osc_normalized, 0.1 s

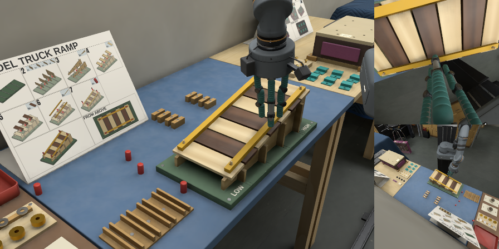R 356 103 118, -7 -18 -98, 17 -97 17, 35. Base. Camera 282 962 572, 28 -82 -50, -94 -33 0

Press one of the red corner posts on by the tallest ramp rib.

[0.070, 0.084, 0.008, 0.017, -0.007, -0.058, 0.59, 0.000, 0.000, 0.000]
